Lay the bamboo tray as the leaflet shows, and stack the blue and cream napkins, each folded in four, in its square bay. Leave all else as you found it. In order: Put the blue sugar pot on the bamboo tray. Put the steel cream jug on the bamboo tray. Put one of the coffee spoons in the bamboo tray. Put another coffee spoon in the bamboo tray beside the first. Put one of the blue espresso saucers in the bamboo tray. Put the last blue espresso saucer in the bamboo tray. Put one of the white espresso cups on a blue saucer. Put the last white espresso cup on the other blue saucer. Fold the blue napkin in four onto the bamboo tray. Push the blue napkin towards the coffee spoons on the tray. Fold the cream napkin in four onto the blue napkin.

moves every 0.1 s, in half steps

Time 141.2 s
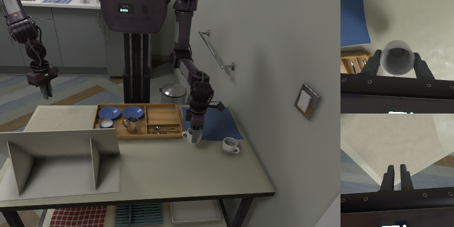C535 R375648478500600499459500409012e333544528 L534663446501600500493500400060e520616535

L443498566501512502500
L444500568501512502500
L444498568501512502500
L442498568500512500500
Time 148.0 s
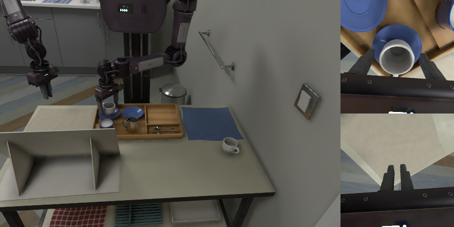C535 R375648478500600499459500409012e333544528 L435674500500600500443501418088e515616542

L503482503
L500482503
L501484502
L501476502
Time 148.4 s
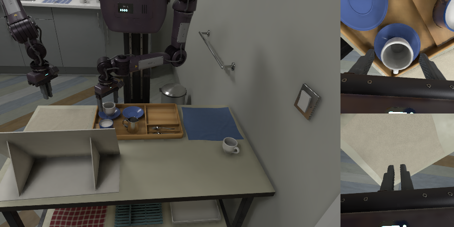C535 R375648478500600499459500409012e333544528 L435671501500600500443501418088e514616543

L504466502498498501500
L510462500498496501500
L522464495500492500500
L541476490502484499500
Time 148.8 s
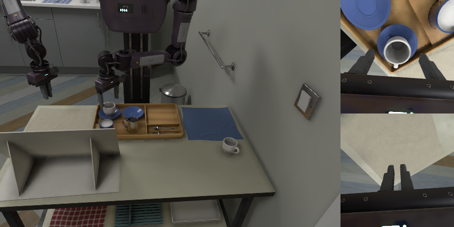C535 R375648478500600499459500409012e333544528 L436664500500600500445500417088e515616545

L560490485500478500500
L573498482500474500500
L582502480500470500500
L583502479500468500500
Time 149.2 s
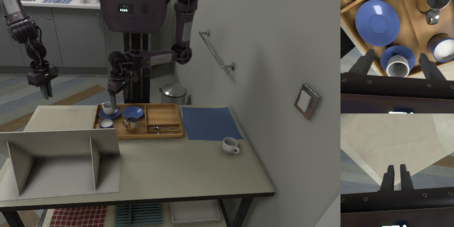C535 R375648478500600499459500409012e333544528 L450662496500600500461500408088e523616552

L583498479500468500500
L583496479499468498500
L585498478499468498500
L585498478500468500500
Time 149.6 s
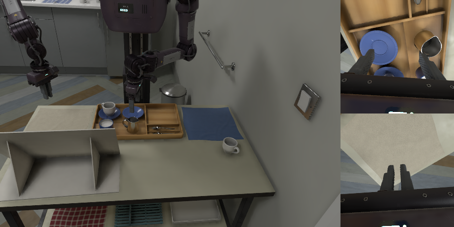C535 R375648478500600499459500409012e333544528 L471662490500600500488500401088e529614559

L585498478500468500500
L584498476499468498500
L584498476499468498500
L584498476500468500500
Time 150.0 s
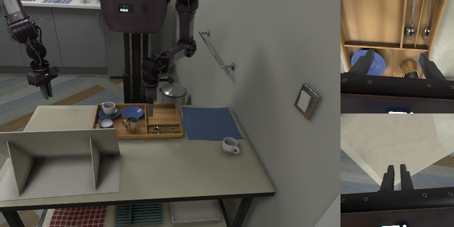C535 R375648478500600499459500409012e333544528 L487661485500600500510500400088e528613566

L582500475500468500500
L581502476500468497500
L578502476500468497500
L575500475500468500500
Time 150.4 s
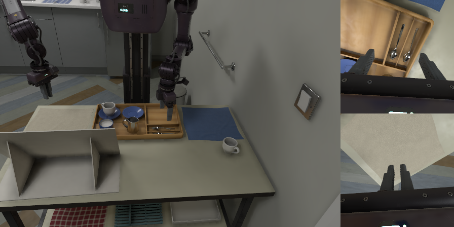C535 R375648478500600499459500409012e333544528 L507662479500600501537501407088e523613567

L572500475500468500500
L571500473499468498500
L573502472499468498500
L573502472500468500500
